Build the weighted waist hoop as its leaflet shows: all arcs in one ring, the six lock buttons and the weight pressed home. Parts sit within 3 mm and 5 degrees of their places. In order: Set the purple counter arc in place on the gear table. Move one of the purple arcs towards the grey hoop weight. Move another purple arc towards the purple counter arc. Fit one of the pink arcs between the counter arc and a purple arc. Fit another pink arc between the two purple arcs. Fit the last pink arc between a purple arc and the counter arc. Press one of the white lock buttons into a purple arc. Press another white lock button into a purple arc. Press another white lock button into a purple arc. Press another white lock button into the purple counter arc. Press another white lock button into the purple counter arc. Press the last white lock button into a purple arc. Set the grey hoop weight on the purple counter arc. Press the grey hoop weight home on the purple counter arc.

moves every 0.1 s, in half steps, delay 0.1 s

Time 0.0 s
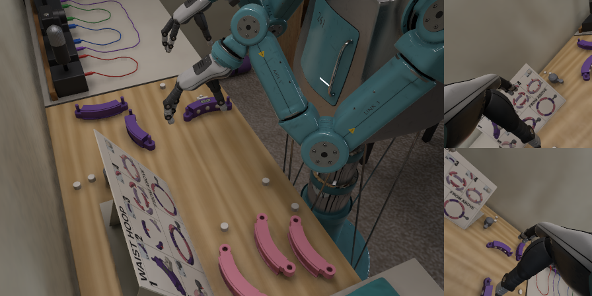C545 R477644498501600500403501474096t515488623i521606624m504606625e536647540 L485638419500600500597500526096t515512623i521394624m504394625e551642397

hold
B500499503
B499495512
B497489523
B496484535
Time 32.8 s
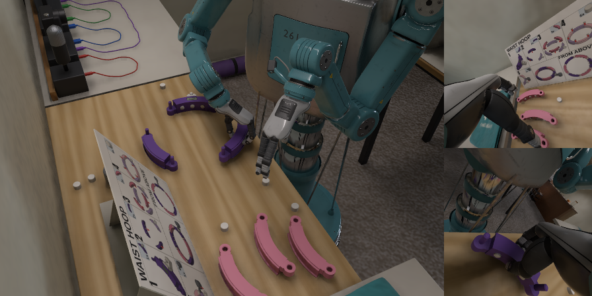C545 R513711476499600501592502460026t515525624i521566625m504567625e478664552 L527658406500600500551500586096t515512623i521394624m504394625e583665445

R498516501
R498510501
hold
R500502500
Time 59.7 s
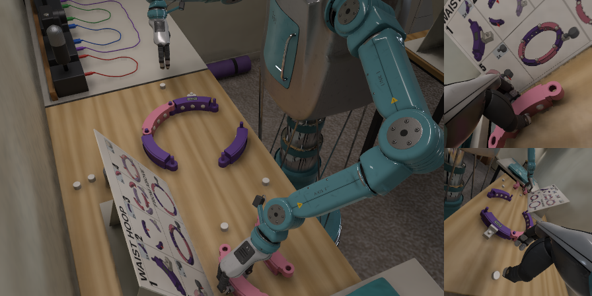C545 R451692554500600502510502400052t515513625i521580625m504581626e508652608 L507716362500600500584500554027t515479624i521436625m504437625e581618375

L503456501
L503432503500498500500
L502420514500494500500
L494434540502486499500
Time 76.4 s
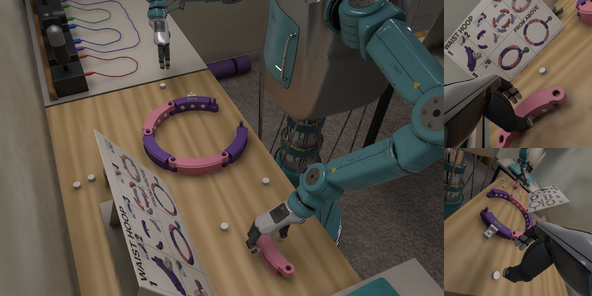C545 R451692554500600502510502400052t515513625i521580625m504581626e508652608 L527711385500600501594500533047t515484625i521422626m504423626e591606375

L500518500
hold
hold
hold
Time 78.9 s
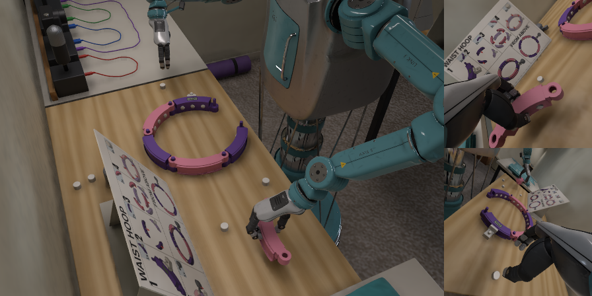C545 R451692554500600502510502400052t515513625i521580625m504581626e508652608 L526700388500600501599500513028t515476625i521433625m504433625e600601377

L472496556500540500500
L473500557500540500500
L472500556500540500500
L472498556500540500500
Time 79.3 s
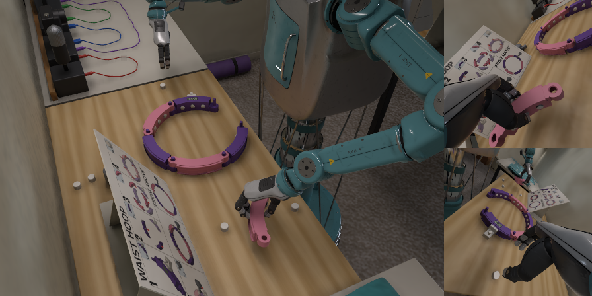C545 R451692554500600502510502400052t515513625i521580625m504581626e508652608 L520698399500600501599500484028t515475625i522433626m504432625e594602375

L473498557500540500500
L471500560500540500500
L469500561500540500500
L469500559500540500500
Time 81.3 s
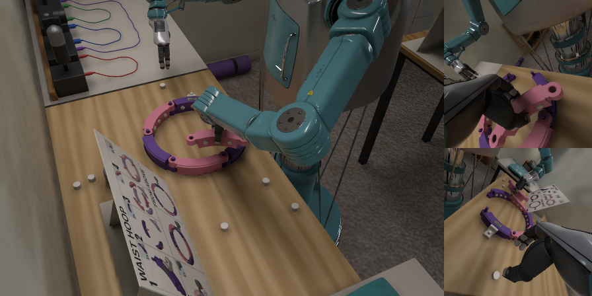C545 R451692554500600502510502400052t515513625i521580625m504581626e508652608 L497698467500600500496500400028t515475624i521432626m504432625e534627390

L490500577500538500500i500515496e433510566
L490500579500538500500i500514496e434508574
L495500580500538500500e442510578
L502500577501538502500t502481495i499513496e450510580
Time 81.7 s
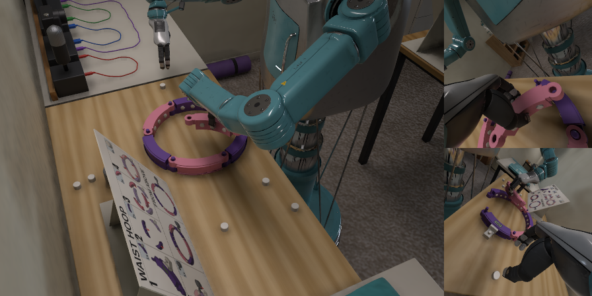C545 R451692554500600502510502400052t515513625i521580625m504581626e508652608 L495698484501600499468500405027t515475624i522433626m504433625e520630404

L514500573499540504500i499512497
L531500570499540504500
L546500569499538504500t501482495
L552502567500538506500m501506498
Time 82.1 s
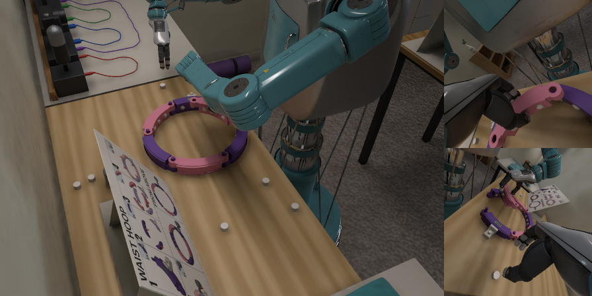C545 R451692554500600502510502400052t515513625i521580625m504581626e508652608 L498698499498600499442498419027t515475625i521433626m504433625e511632420

L551506565500536506500t501483496i499511497
L537520547499526504500m500505498
L520534527501514502500t501484496
L507534508501506502500
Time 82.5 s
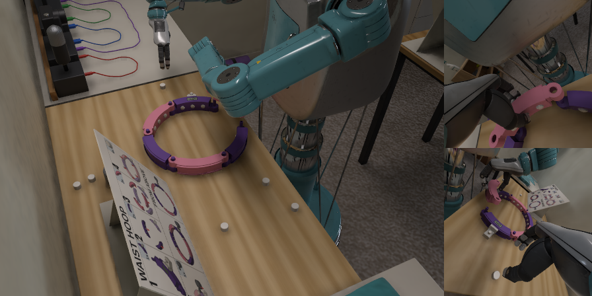C545 R451692554500600502510502400052t515513625i521580625m504581626e508652608 L508700512494600500424495435028t515476625i521433626m504433625e508634433

L504524501e501506508
L500514500
L500506500
hold
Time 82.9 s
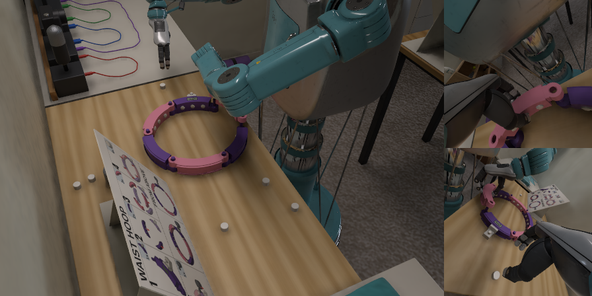C545 R451692554500600502510502400052t515513625i521580625m504581626e508652608 L509706513494600500422495438028t515476625i521433626m504433625e508636435

hold
hold
L500502500498502501500
L500504500498504501500
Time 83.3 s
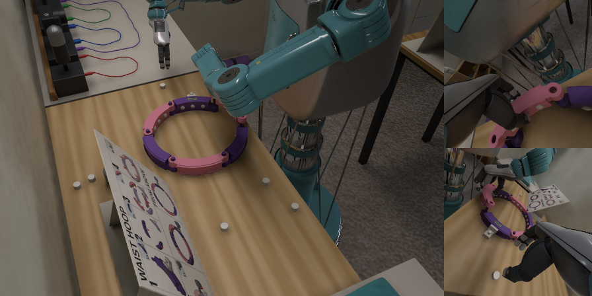C545 R451692554500600502510502400052t515513625i521580625m504581626e508652608 L509706513494600500422495437028t515476625i521433626m504433625e508637435

L501504497498504501500
L501504497498504501500
L501504497
L500504500
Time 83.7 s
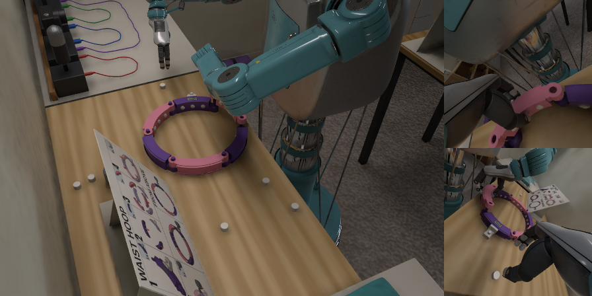C545 R451692554500600502510502400052t515513625i521580625m504581626e508652608 L509707513493600499420494440028t515476625i521433626m504433625e508637436

L500506500
L500506500
L500506500
L500504500
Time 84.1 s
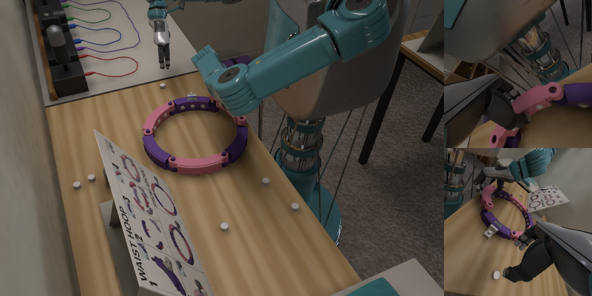C545 R451692554500600502510502400052t515513625i521580625m504581626e508652608 L509708513493600499420494440028t515476625i521433626m504433625e509637437

hold
L501500502
hold
hold
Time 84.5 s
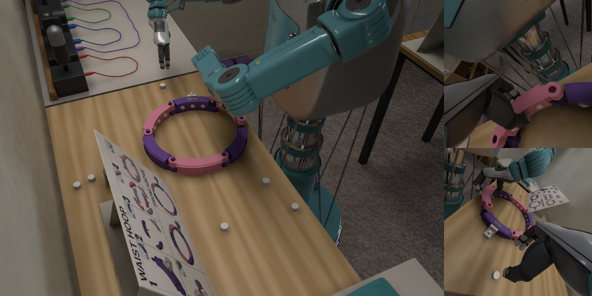C545 R451692554500600502510502400052t515513625i521580625m504581626e508652608 L509709513493600499420494440028t515476625i521433626m504433625e509637437

hold
L501500497
L501500497503500501500
L503502497
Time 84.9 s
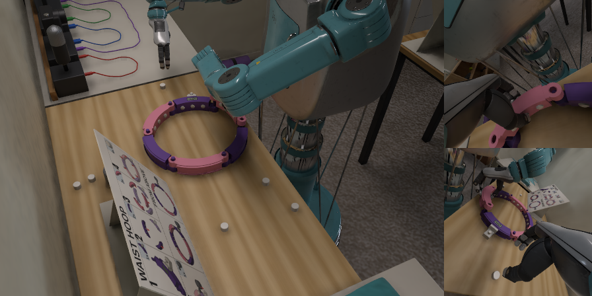C545 R451692554500600502510502400052t515513625i521580625m504581626e508652608 L509709513493600499420494440028t515476625i521433626m504433625e509638437

L503502497503500501500
L503500497
L501500497503500501500
hold
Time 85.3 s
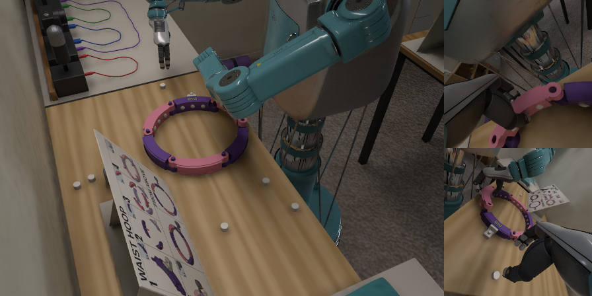C545 R451692554500600502510502400052t515513625i521580625m504581626e508652608 L510709512492600500420494440028t515476625i521433626m504433625e509638435

hold
hold
L500502500496500499500
L499504503493500498500t500484496i500510497
L499506503492500496500
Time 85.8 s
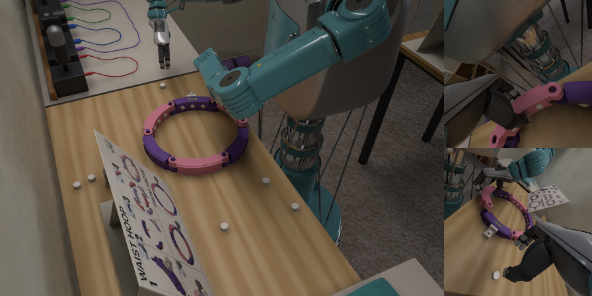C545 R451692554500600502510502400052t515513625i521580625m504581626e508652608 L510709512492600501421494440028t515476625i521433626m504433625e509638435

L499508503494500496500
L498512501
L498512501t500482495i499511497m501506498
L500510500
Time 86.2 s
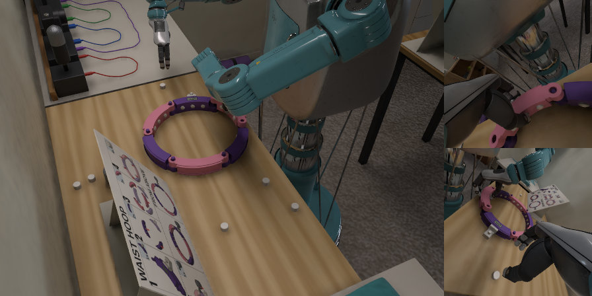C545 R451692554500600502510502400052t515513625i521580625m504581626e508652608 L509711512495600496420493440028t515476625i521433625m504433625e509639438

L500510500
L500508500
hold
hold
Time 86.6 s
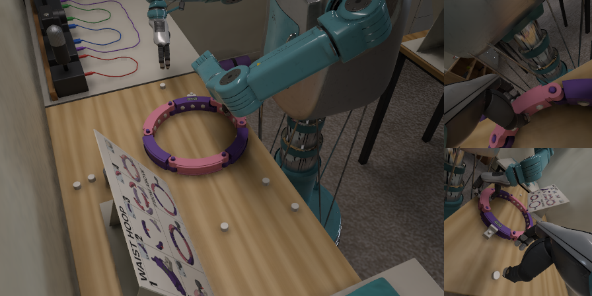C545 R451692554500600502510502400052t515513625i521580625m504581626e508652608 L509714512495600496420493440027t514476624i521433625m504433625e510640439

L501500502
hold
hold
hold
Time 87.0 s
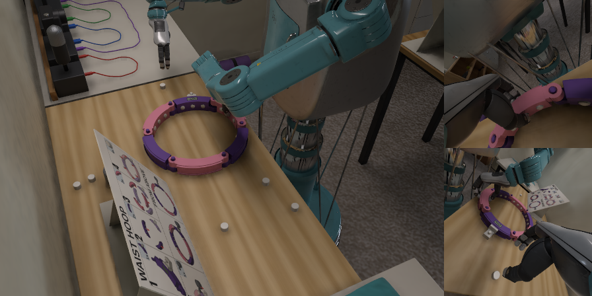C545 R451692554500600502510502400052t515513625i521580625m504581626e508652608 L509714513494600496420493440027t514476624i521433625m504433625e510640439

L500504500
L500508500499500498500
L500508500
L500506500t502481495i500512497
L501506497e508512499
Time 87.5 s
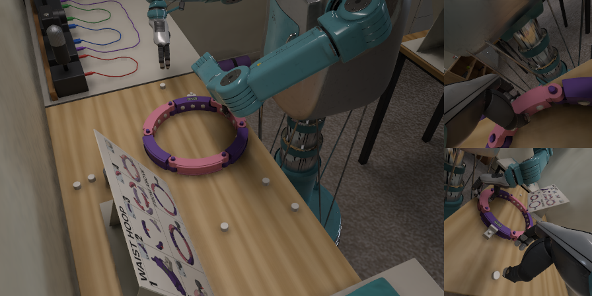C545 R451692554500600502510502400052t515513625i521580625m504581626e508652608 L509715513495600496420494440027t514476624i521433625m504433625e510641440

Le510516499
L500504500
Lt501482496i499511497
hold
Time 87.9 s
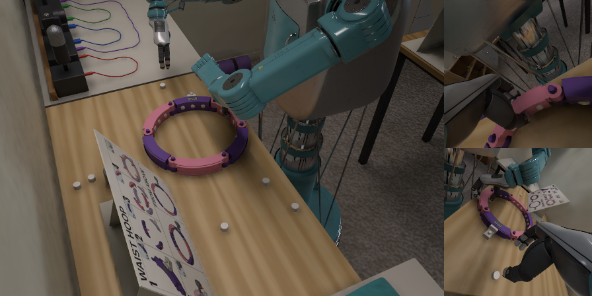C545 R451692554500600502510502400052t515513625i521580625m504581626e508652608 L509716513495600496420494440027t514476625i522433626m504433625e512643440

hold
hold
L499502498500498500500t501483496i499510497
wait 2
L497500499
hold
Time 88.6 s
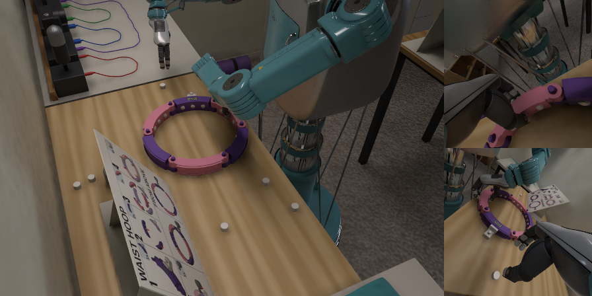C545 R451692554500600502510502400052t515513625i521580625m504581626e508652608 L509716512495600496421494439028t514476625i521433625m504433625e512643439

hold
hold
L500498500t502482495
L500498500500498500500
L500498500
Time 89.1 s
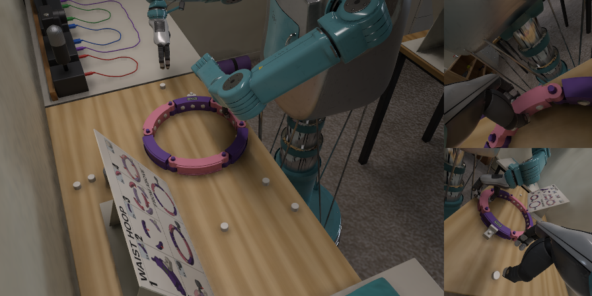C545 R451692554500600502510502400052t515513625i521580625m504581626e508652608 L509716512495600496421493439028t514476625i521433625m504433625e512643439

L500498500
hold
L500498500
hold
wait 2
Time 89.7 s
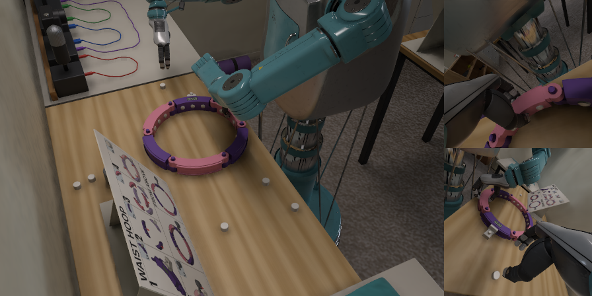C545 R451692554500600502510502400052t515513625i521580625m504581626e508652608 L509715512495600496421494439027t514476625i521433625m504433625e512643439

L500500500500498500500
hold
L500500500500498500500t503482495i500511497
hold
L500500500500498500500
L500502500
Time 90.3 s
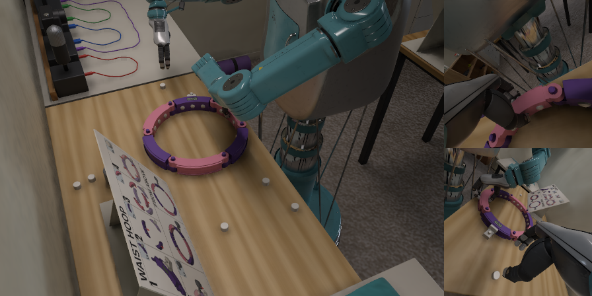C545 R451692554500600502510502400052t515513625i521580625m504581626e508652608 L509715512495600495422493438027t515476625i521433625m504433625e512643439

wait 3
Lt501491498i500506499m500503499
Lt500499500i500501500m500501500
Lt500501500i500499500m500499500
Lt500501500i500498500m500498500
L500502500t500502500i500498500m500497500
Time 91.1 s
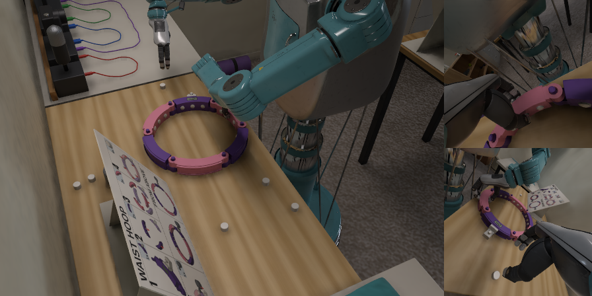C545 R451692554500600502510502400052t515513625i521580625m504581626e508652608 L509716512495600495423493437031t514478625i522432626m504431625e512643439

Lt500502500i500497500m500497500
Lt500507500i500492500m500493500
Lt501505499
hold
Lt501500500i499499500
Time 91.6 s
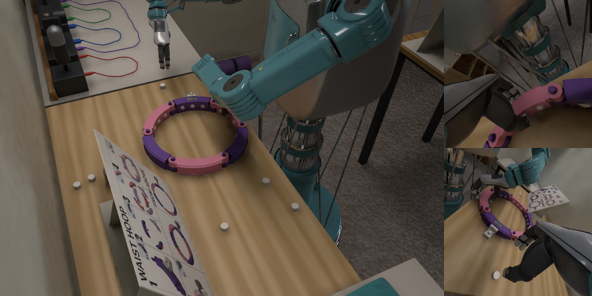C545 R451692554500600502510502400052t515513625i521580625m504581626e508652608 L509716512495600495423493437043t515483625i522425626m504425625e512643439

hold
hold
L500480500
L499456496
L500434487502498499500
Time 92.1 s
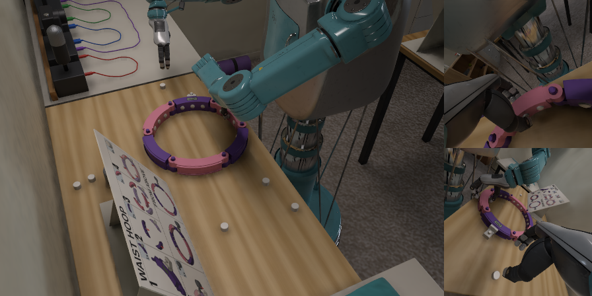C545 R451692554500600502510502400052t515513625i521580625m504581626e508652608 L509714512495600495423494437044t515483625i521424626m504424625e512642438

L502426474501496497500
L505446444501490497500
L508476415501484497500
L508494403503480497500e536486398
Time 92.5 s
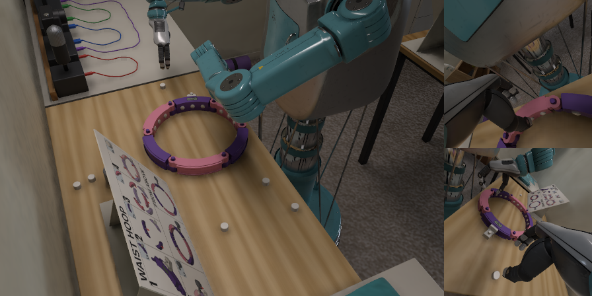C545 R451692554500600502510502400052t515513625i521580625m504581626e508652608 L509702508496600496424494435044t515483625i521424626m504424625e510637428

L508498403503480497500
L508500403503482497500
L512502401503482495500
L521504403501480496500
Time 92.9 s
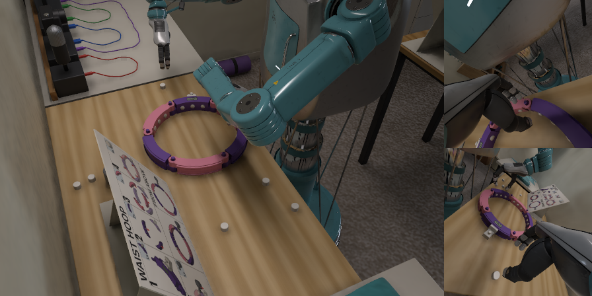C545 R451692554500600502510502400052t515513625i521580625m504581626e508652608 L511700489498600498434497425044t515483625i521424626m504424625e520634407

L530504406501480497500
L537504408500480500500e581474425
L541504408500480500500e585470432
L545506412499480498500e590470441
